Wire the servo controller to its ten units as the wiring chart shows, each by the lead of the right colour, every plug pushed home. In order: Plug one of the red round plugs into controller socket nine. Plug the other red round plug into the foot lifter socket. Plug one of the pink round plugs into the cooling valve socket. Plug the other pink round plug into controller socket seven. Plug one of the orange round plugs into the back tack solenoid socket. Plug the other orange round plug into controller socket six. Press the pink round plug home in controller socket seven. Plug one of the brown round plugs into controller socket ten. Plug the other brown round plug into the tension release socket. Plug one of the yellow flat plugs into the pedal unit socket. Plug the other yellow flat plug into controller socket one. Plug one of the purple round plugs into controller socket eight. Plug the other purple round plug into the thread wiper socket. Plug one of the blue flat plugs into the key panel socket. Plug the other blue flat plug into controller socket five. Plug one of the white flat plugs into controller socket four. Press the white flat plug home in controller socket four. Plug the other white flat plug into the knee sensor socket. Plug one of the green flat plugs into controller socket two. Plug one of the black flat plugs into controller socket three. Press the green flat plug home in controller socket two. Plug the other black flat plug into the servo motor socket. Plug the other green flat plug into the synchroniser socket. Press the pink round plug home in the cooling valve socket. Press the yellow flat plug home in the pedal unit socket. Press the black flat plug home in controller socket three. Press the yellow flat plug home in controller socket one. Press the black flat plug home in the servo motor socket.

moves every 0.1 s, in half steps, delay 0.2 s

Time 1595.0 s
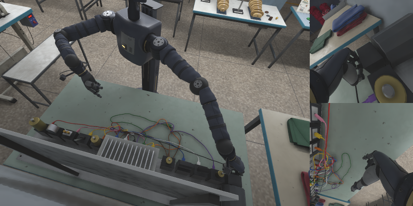C555 R428677391584534459469594515071t515488623i515604624m506543574r490541566l478540559e357643477 L611707285497598481405503531004t512467606i518441608m507455563r490457555l478458550e565639375

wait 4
L492504489
hold
L490506490
L489506489
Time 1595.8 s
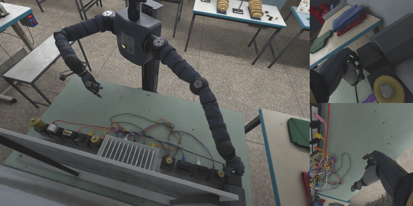C555 R428677391584534459469594515071t515488623i515604624m506543574r490541566l478540559e357643477 L610707285497598481405503530004t513467606i518441608m507455563r490457555l478458550e565638375

L487506487
L486506486
L489506486
L489504486
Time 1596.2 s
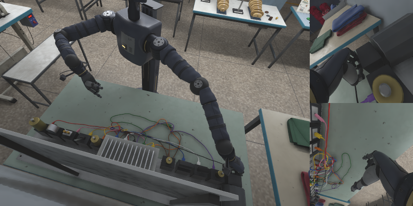C555 R428677391584534459469594515071t515488623i515604624m506543574r490541566l478540559e357643477 L610707284497598481405503530004t513467606i518441608m507455563r490457555l478458550e565639375

hold
L489506483
hold
hold
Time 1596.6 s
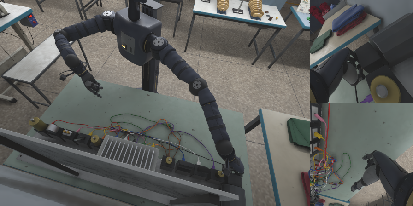C555 R428677391584534459469594515071t515488623i515604624m506543574r490541566l478540559e357643476 L610707284497598481405502530004t513467606i518441608m507455563r490457555l478458550e563639374

L489506486
hold
hold
hold
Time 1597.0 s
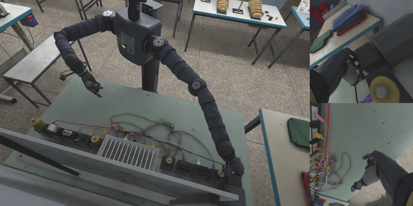C555 R428676391584534459469594515071t515488623i515604624m506543574r490541566l478540559e357643476 L610707284497598481405502530004t513467606i518441608m507455563r490457555l478458550e563639374

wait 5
L490506487
L490506493
L492506497
L494506503
L496504507
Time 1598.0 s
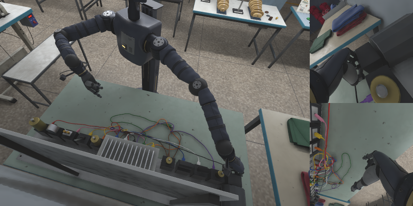C555 R428677391584534459469594515071t515488623i515604624m506543574r490541566l478540559e357643477 L610707284497598481405503530004t514467606i518441608m507455563r490457555l478458550e565638375

L497504511
R501500499 L499504513
hold
hold
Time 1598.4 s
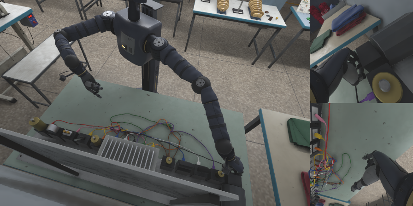C555 R428677390584534459469594515071t515488623i515604624m506543574r490541566l478540559e357643477 L610707285496598481405502531004t517467606i518440609m507455563r490457555l478458550e568637377

L499502504t501481489
hold
hold
hold
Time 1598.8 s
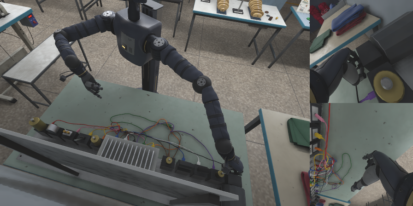C555 R428677390584534459469594515071t515488623i515604624m506543574r490541566l478540559e357643476 L610707285496598481405502531004t518467606i518440609m507455563r490457555l478458550e568637377

L499502504
hold
Lt500481489i505521485
R497500503 L499502504
Lt500488494i503514492
L500500500t500498499i501503499
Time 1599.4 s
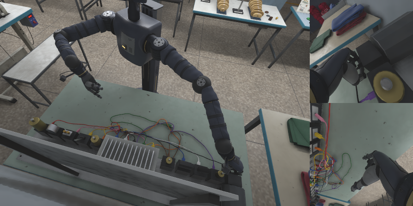C555 R428677390584534459469594515071t515488623i515604624m506543574r490541566l478540559e357643476 L610707285496598481405502531004t518467606i518440609m507455563r490457555l478458550e568637377

R501498501 Lt500501500i499499500
L499500499t500503500i498498500
Lt500504501i499497500
L501496499t500506501i499494499m500501502r500501501l500501501
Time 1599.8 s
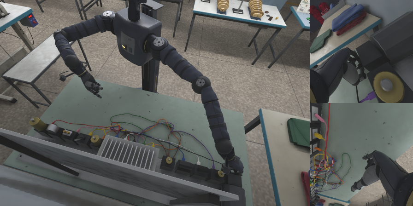C555 R428677390584534459469594515071t515488623i515604624m506543574r490541566l478540559e357643476 L610707285496598481405502531007t518468606i518438609m507455563r490457555l478458550e567637377

L500490500t500505500m500501505r500503503l501503503
L499484504t500501499i500497499m500502507r500502504l500502504
L500480506m500501507r500500506l501501506
L501476507i500501500m500500506r500501506l501501505
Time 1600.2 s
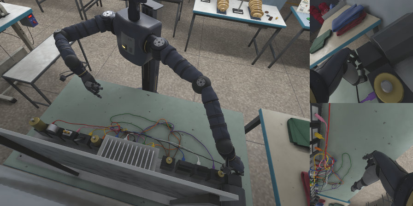C555 R428677390584534459469594515071t515488623i515604624m506543574r490541566l478540559e357643476 L610706285496598481405502531015t518474607i517433608m507456568r490459558l478460553e568636378

L503472509
L504468516r500501503l500500502
L504466524r500500502
L503464534l500500501
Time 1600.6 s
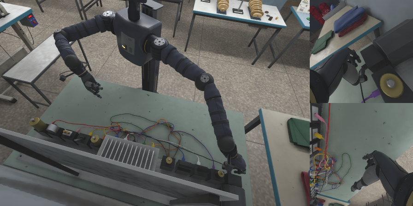C555 R428677390584534459469594515071t515488623i515604624m506543574r490541566l478540559e357643477 L610700287496598482405502531013t518473606i517434608m507457573r490460564l479461558e573634382

L501466541l500500501
L501472544
L501478541
L501482535
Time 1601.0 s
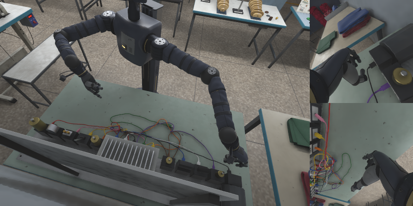C555 R428677390584534459469594515071t515488623i515604624m506543574r490541566l478540559e357643477 L611693295496598481405502531013t518473606i517434608m507456574r490460566l479461559e582632392

L501488527m499500501
L500494514
hold
hold
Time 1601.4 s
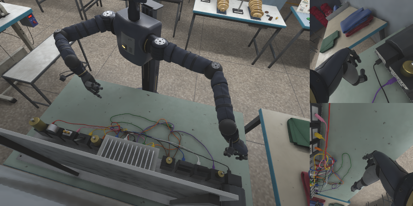C555 R428677390584534459469594515071t515488623i515604624m506543574r490541566l478540559e357643477 L611690301496598481405502531013t518473606i517434608m506457574r490460566l479461560e586632398

hold
Lt500502503i499497504
Lt500510512i498487513
Lt502524517i497473516
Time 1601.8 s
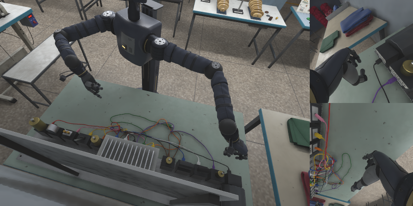C555 R428677390584534459469594515071t515488623i515604624m506543574r490541566l478540559e357643477 L611690301496598481405502531014t518473607i517433609m506457574r490460566l479461560e586632398

Lt498530513i499471510
Lt498527505i501478502
Li501489499
Lt498507499
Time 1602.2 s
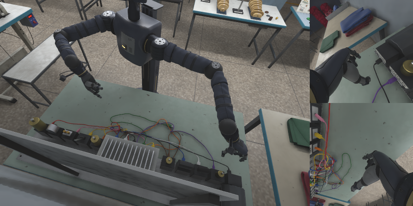C555 R428677390584534459469594515071t515488623i515604624m506543574r490541566l478540559e357643477 L611690301496598482405502531063t517505625i515399625m506457574r490460566l479461560e586632398

hold
L499500501t499495501i500502501
L493500507500496500500t500487501i500510501
L484498515500492500500t500486501i500511501
L472496525501486501500i500513500e508504514
